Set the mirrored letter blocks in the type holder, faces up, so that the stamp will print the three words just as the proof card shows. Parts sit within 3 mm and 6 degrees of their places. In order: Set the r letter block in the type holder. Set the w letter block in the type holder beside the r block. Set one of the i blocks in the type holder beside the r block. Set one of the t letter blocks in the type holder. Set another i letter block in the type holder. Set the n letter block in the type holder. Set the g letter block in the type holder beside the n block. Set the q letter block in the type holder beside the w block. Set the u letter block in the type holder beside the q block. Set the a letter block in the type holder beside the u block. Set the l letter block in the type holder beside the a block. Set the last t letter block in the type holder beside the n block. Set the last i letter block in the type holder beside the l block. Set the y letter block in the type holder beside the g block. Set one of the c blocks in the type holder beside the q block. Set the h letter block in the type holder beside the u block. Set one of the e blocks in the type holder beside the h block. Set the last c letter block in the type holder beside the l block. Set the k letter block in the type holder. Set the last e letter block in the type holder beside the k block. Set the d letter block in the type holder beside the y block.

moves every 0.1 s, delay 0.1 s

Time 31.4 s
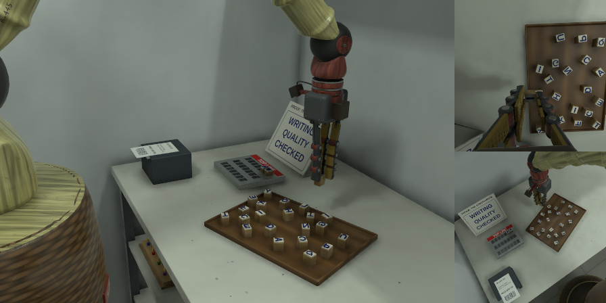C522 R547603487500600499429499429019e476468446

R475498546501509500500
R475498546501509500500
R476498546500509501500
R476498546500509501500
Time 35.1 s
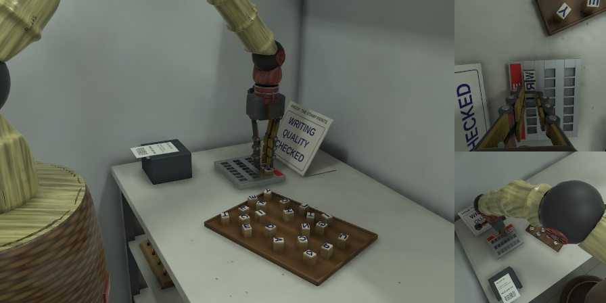C522 R520620541497600499409497458019e466486479

hold
R500499499
R500500499
R500501499501500498500
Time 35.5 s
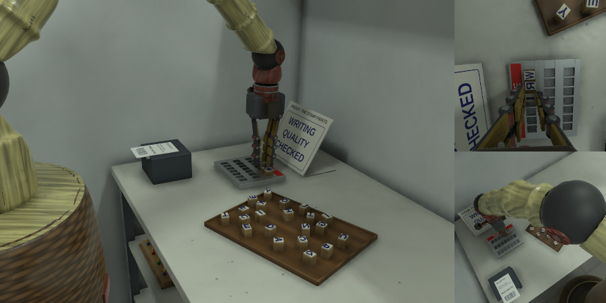C522 R520619541498600499409497458019e466486479

R500502499501500497500
R499501499502500497500
R499500499501500498500
hold
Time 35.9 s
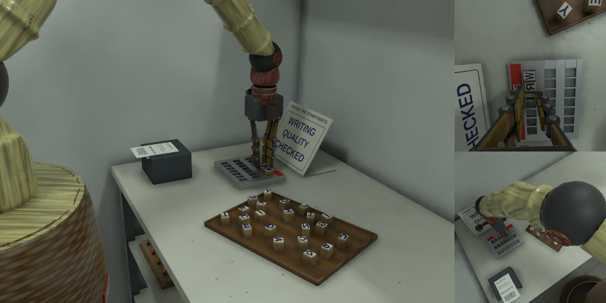C522 R520620540500600500409500458019e466485479

hold
R500498499500500500514
R500498499501500499505
hold
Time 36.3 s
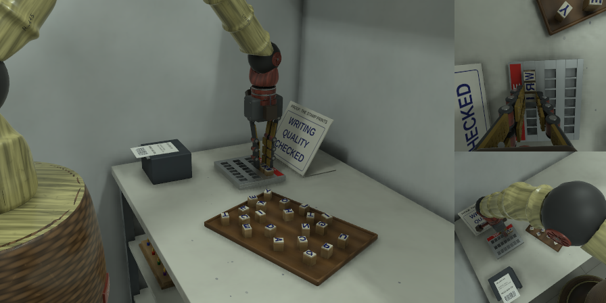C522 R520621540501600500409501458019e466485479

hold
R500498499500500500500
hold
R499495499
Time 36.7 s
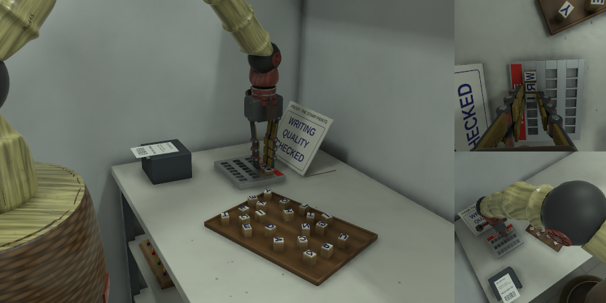C522 R521621540501600501409501458024e465485478

R498487499
R497477496500498500504
R494467486500493500500
R490465472500486500500
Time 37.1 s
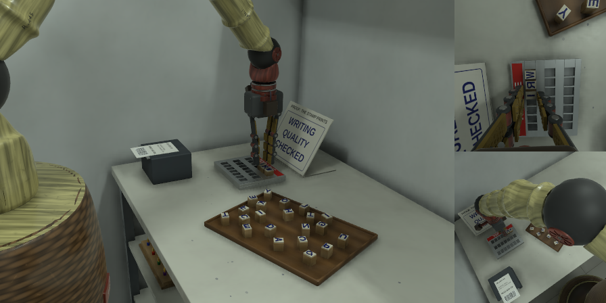C522 R520616540501600501410501457024e464482477

R485472459500479500500
R481484450499474500500
R480493447499471500500
R481497446499470501500
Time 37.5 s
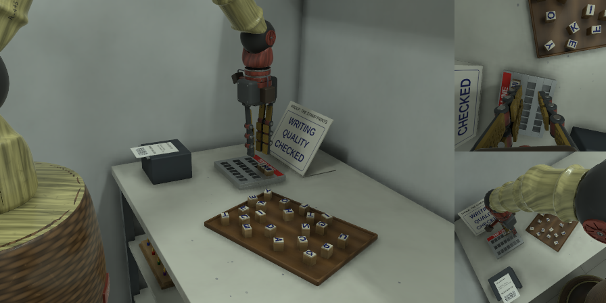C522 R515606525502600501425502434028e459467466

R480498446499470501500
R480499446499470500500
R480499447499471500500
R481501448499472500500
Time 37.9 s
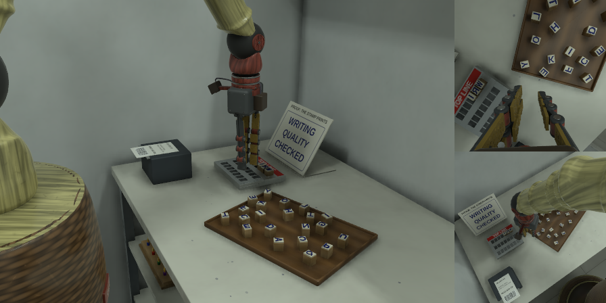C522 R507605503502600502460502408028e454458454

R483503452499474500500
R484507456498476500500
R486512462498479500500
R489516470499484501500
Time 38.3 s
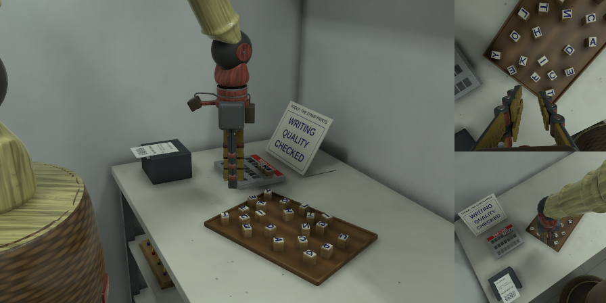C522 R500607482502600501498501400028e451453445

R492519480499489501500
R496518489499494500500
R498515495
R499509498
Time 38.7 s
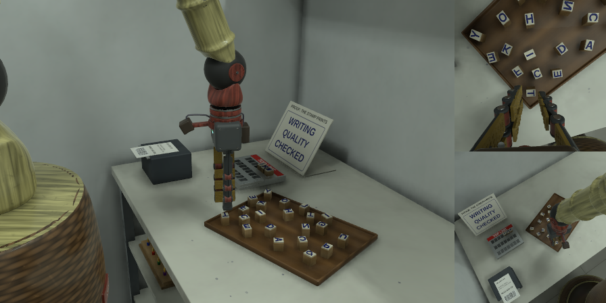C522 R497616473501600500516500401028e454456443

R499504499
hold
R499498499
hold
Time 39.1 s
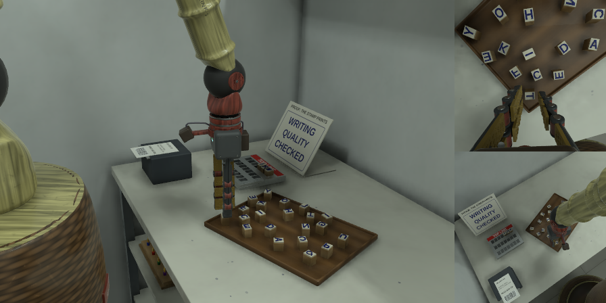C522 R497619473501600500516500401028e455457444

R499499499
R499503499
R499506499
R499508499
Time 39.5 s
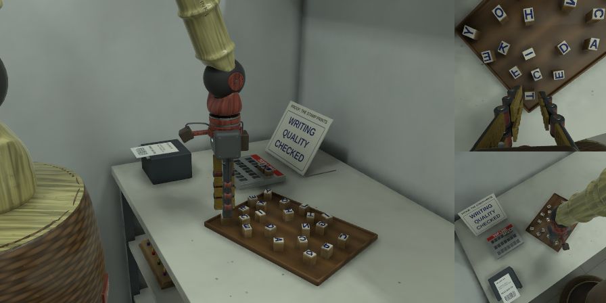C522 R497619473501600500516500401028e455458445

R498507499500500500481
hold
hold
hold
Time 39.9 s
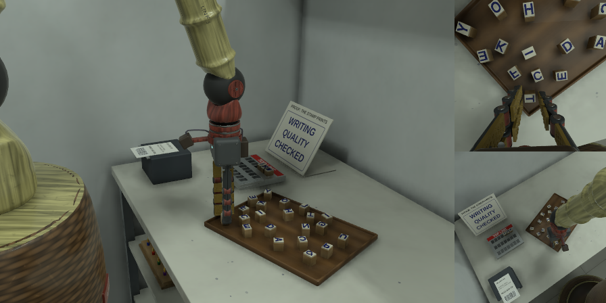C522 R496623473501600500516500401028e457460446

hold
hold
hold
hold
